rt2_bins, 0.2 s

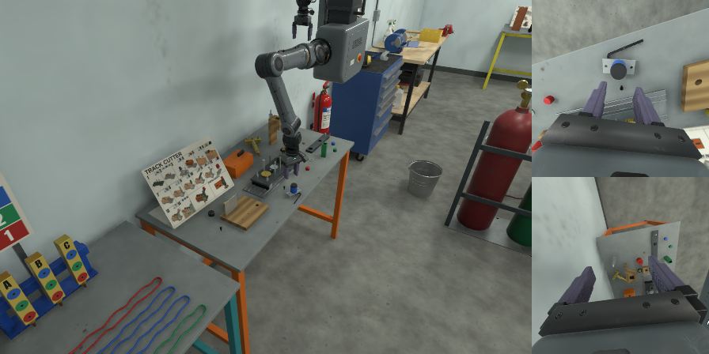R 340 -218 594, 0 0 -100, -100 0 0, 94. L -14 508 117, 0 0 -100, 44 90 0, 48. Base. Camera -689 1750 1079, 46 -68 -57, -84 -55 -1

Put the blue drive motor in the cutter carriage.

0 128 128 128 128 128 128 0 116 129 120 128 128 148 126 128 128 128
